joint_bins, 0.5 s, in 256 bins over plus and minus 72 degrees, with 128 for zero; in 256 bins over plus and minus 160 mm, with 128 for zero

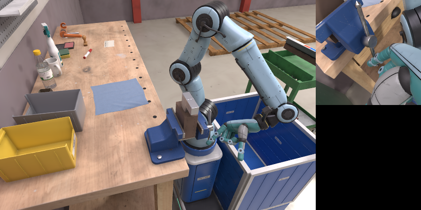R joints -131 -26 37 125 146 -92 52, 270 249 -2, 68 51 -54, 47 -86 -21, 77, tips 18 -13 147, 26 120 150, 7 42 86, -10 39 80, -23 40 74. Camera 636 685 639, -18 -75 -63, -97 25 -2

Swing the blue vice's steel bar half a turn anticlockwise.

117 128 127 131 136 122 130 175 128 128 128 128 128 128 128 128 128 128 128 128 128 128 128
